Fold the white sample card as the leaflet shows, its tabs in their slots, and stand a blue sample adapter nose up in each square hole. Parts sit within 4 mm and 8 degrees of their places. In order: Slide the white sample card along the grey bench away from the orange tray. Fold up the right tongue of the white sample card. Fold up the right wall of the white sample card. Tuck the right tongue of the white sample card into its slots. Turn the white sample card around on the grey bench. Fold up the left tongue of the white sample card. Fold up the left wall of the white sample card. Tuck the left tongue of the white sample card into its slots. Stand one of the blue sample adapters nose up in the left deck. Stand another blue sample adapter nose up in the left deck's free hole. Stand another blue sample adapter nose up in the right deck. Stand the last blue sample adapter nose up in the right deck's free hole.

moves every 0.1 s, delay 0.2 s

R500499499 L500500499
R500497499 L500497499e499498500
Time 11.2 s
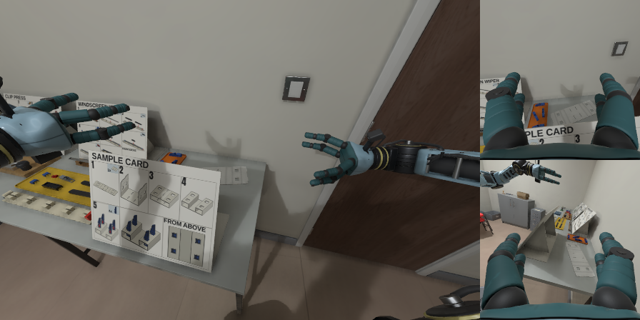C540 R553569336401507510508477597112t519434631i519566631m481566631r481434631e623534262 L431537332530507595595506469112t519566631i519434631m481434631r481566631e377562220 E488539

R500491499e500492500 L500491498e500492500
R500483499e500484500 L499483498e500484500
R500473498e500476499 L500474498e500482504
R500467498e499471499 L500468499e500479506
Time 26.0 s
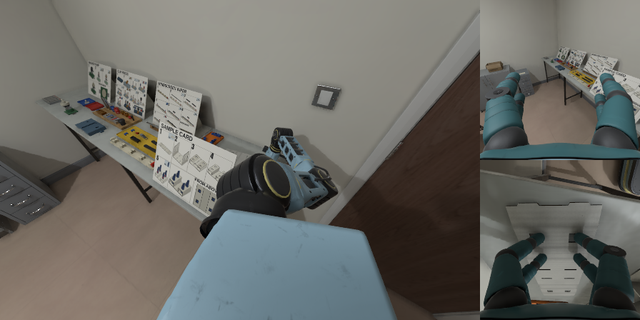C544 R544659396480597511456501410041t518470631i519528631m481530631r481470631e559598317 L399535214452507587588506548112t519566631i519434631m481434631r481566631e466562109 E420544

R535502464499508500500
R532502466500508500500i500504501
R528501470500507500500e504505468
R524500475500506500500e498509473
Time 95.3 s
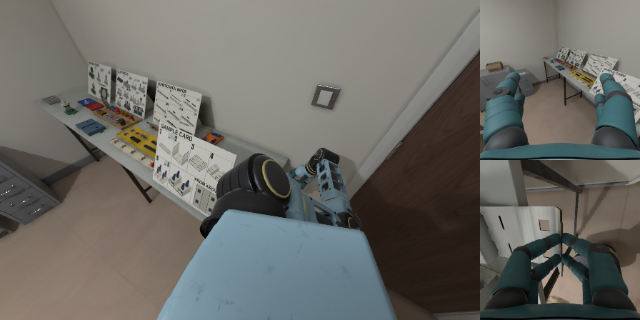C544 R569660374469593522577538448000t519495628i519509631m481509631r481495629e562602290 L399535214452507587588506548112t519566631i519434631m481434631r481566631e466562109 E420544

Rt500482502i500515499m500516499r500482501
Rt500482503i500515500m500516499r500481501
Rt500488502i500511500m500511499r500486501
Ri500504500m500504500r500494501
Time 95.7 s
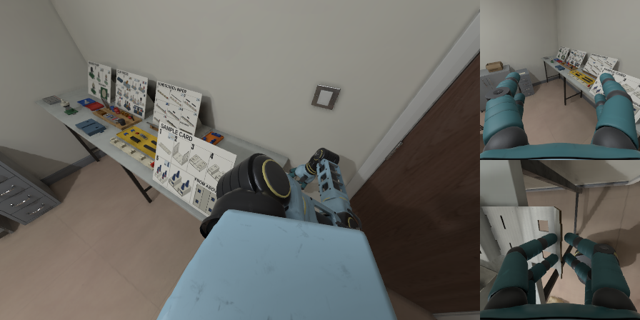C544 R569660374469593521577538448028t519478630i519522631m481523631r481479630e562602290 L399535214452507587588506548112t519566631i519434631m481434631r481566631e466562109 E420544

hold
R501500500501500502500t500499500
R503503498506500509500t500499501
R505506497512500518500
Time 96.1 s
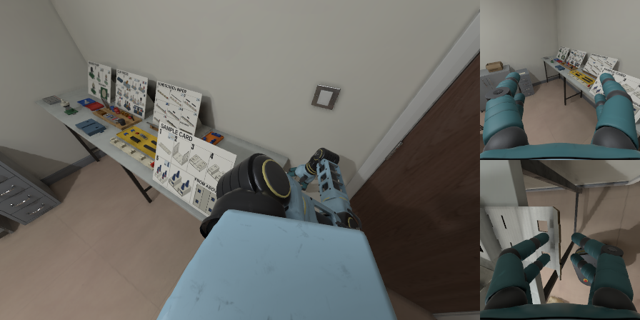C544 R569660374468592522577539448032t519476630i519524631m481525631r481476631e562602290 L399535214452507587588506548112t519566631i519434631m481434631r481566631e466562109 E420544

R503510497518500527500
R499513500522500533500
R493513505523500534500
R486511510521500530500
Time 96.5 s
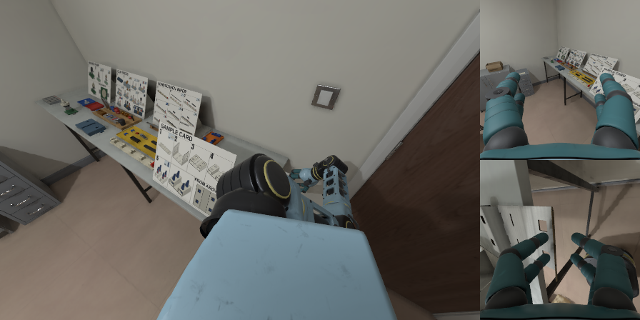C544 R569662373444574537561567458032t519476631i519524631m481525631r481476631e559605290 L399535214452507588588506547112t519566631i519434631m481434631r481566631e466562110 E420544

R480507514516501522500
R475503517510501514500e485512515
R474499517
R476497516503500503500
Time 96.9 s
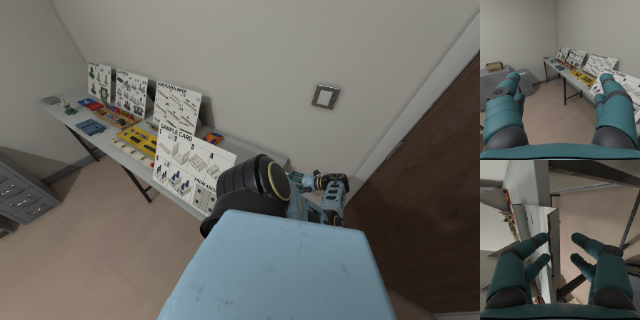C544 R564664377429553547544585470032t519476631i519524631m481525631r481476631e555609297 L399535214452507588588506547112t519566631i519434631m481434631r481566631e466562109 E420544

R483497511501500501500
hold
hold
hold
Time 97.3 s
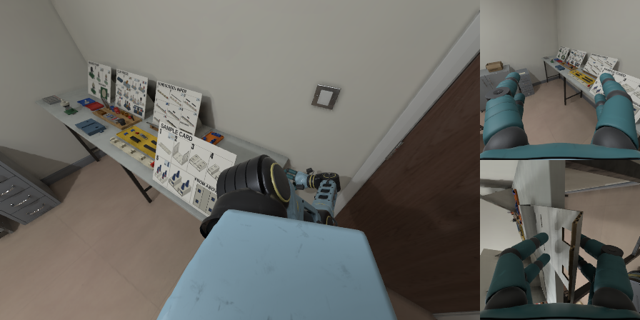C544 R558663381428550548542587472032t519476631i519524631m481525631r481476631e553611298 L399535214452507587588506548112t519566631i519434631m481434631r481566631e466562109 E420544

hold
R498500501
R496500501
R496500501500499500500
hold
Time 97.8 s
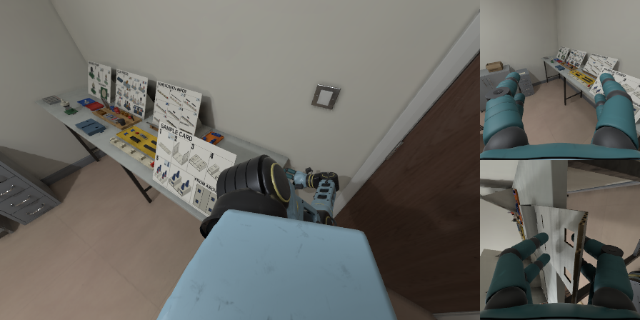C544 R557663381428550548541587472032t519476631i519524631m481525631r481476631e552611298 L399535214452507587588506548112t519566631i519434631m481434631r481566631e466562109 E420544

R499500500
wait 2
Rt500506500i500496500m500495500r500505500
hold
Rt500506500i500496500m500495500r500505500
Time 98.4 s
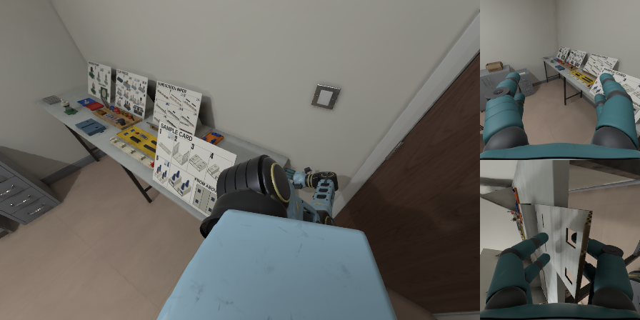C544 R556663382428550548542587472031t519477631i519524631m481524631r481477631e552611298 L399535214452507587588506548112t519566631i519434631m481434631r481566631e466562109 E420544

Rt500506500i500496500m500495500r500505500
Rt500506500i500496500m500495500r500505500
Rt500506500i500496500m500495500r500505500
Rt500506500i500496501m500495500r500505500
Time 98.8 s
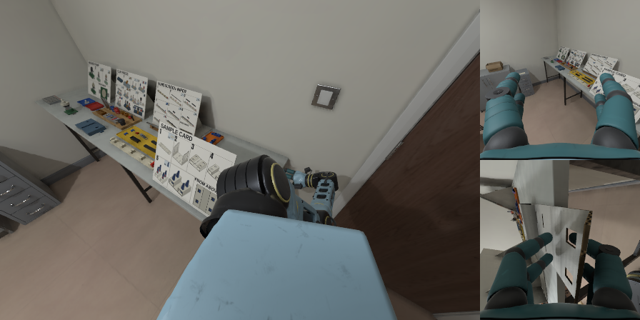C544 R556663382428550548542587472018t519485631i519519631m481518631r481483631e552611298 L399535214452507587588506548112t519566631i519434631m481434631r481566631e466562109 E420544

Rt500506500i500496501m500495500r500505500
Rt500506500i500496500m500495500r500505500
Rt500501500i500494500m500495500r500505500
Ri500494500m500500499r500505500
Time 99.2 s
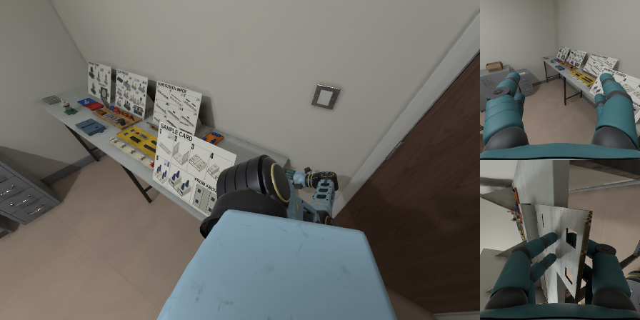C544 R556663382428550548542587473008t519491632i519515631m481513631r481488631e552611298 L399535214452507587588506548112t519566631i519434631m481434631r481566631e466562109 E420544

Ri500494500m500501500r500505500
R500499501496500495500i500494500r500501500
R499495501491500486500t500508497i500491496m500490497r500510496
R497491502485500477500t500520489i500475484m500473485r500527483
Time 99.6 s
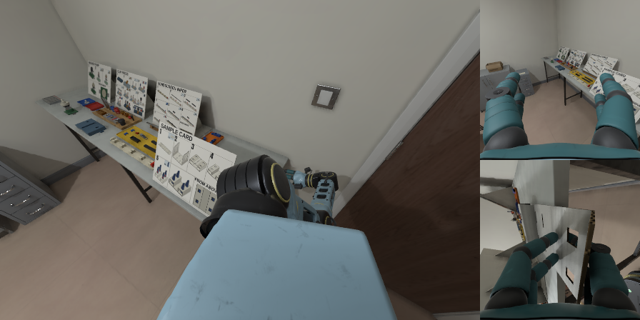C544 R556663382428551547542586472004t519490632i519510632m481512631r481490632e553611298 L399535214452507587588506548112t519566631i519434631m481434631r481566631e466562109 E420544

R495488503482500472500t500529481i500462470m500461472r500540469e512491484
R494488503481501470500t500530479i500460465m500460467r500541464e514488492
R494488504480501469500t500527481i500460466m500461468r500539466e515485502
R493489505480501469500t500526483r500538468
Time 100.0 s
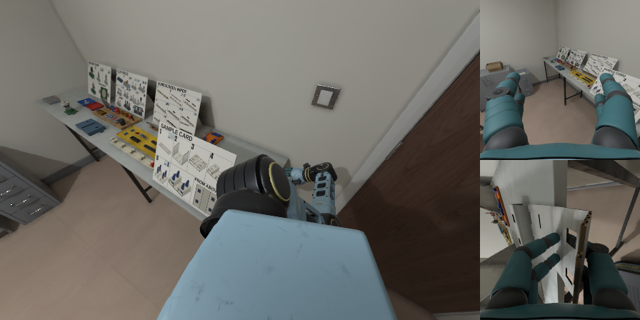C544 R556661382442572538560570460000t519494629i519508631m481508630r481494630e556609293 L399535214452507587588506548112t519566631i519434631m481434631r481566631e466562110 E420544

R492490506480500468500m500461467
R491492507479500468500i500460465
R490493507479500468500
R489494508479500468500
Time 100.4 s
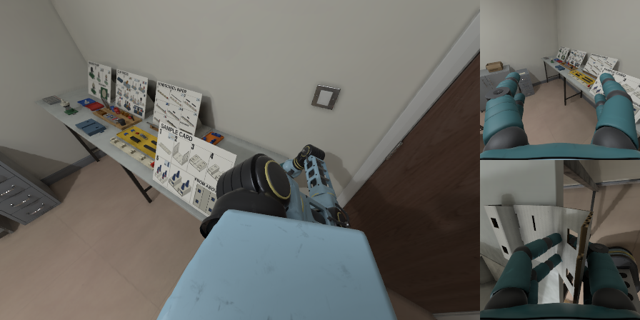C544 R554658383474595518579532448000t519495629i519508631m481508630r481495629e561603298 L399535214452507587588506548112t519566631i519434631m481434631r481566631e466562109 E420544

R489495508479500468500e497483552
R489496508479500468500t499524485m500460466r500536470e489485556
R489497508479500468500
R488498508479500468500
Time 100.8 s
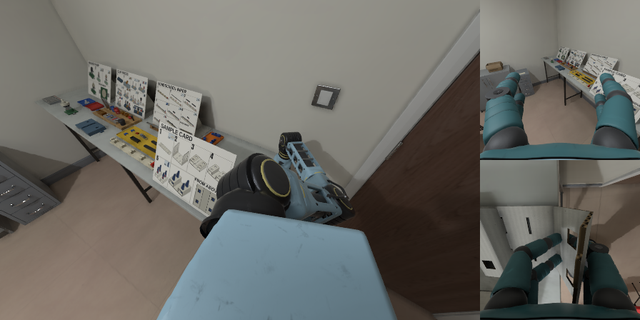C544 R551657385507600495583492445000t519496628i519508631m481508630r481496629e561597312 L399535214452507587588506548112t519566631i519434631m481434631r481566631e466562109 E420544

R488500508479500468500
R490499507482500473500
Rt500523486m500459465r500535472
R498498502494500491500
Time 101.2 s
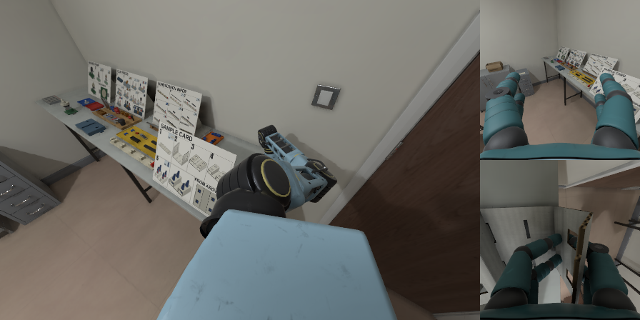C544 R549657386535591476576458450000t518496628i519508631m481509630r481496628e553593330 L399535214452507587588506548112t519566631i519434631m481434631r481566631e466562109 E420544

hold
hold
hold
Rt500522487i500459464m500459464r500534473
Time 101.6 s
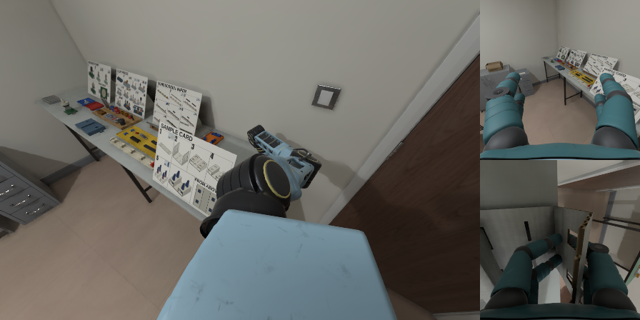C544 R548656387545584470570446454000t519497628i519508631m481509631r481497628e550592334 L399535214452507587588506548112t519566631i519434631m481434631r481566631e466562109 E420544

hold
hold
R500499499
Ri500459463m500459463
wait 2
R502500498503500504500
R504501497505500508500
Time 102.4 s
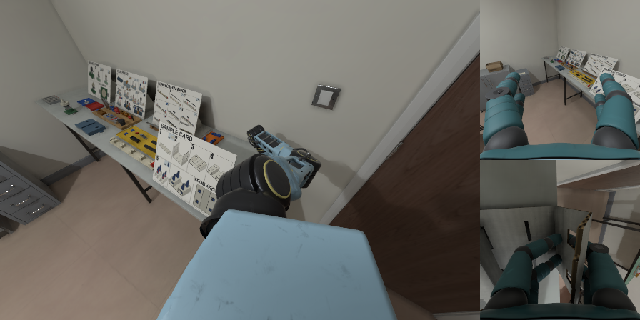C544 R548656387545584470570446454000t519496628i519508631m481509630r481496628e550592334 L399535214452507587588506548112t519566631i519434631m481434631r481566631e466562109 E420544

R506502496508500513500
R506501496510500515500t500521487i500458460m500459462r500534474
R505500496508500512500
hold
